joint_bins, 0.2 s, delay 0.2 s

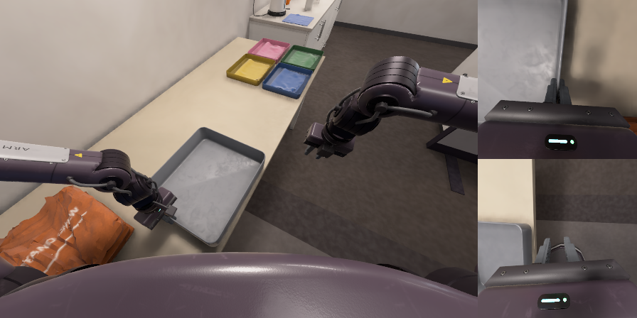R joints 116 61 -112 123 -75 -3 -7, 455 -240 214, 26 1 -97, -36 -92 -11, 26. L joints -58 125 22 132 -41 -3 31, 291 231 57, -8 -15 -98, -87 49 0, 4. Torso joints 748. Base. Head 0 55. Camera 127 0 653, 57 0 -82, 0 -100 0

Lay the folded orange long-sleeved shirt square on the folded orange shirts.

127 127 128 126 129 128 127 61 127 129 129 127 128 129 129 1 128 132 126 128 128 128
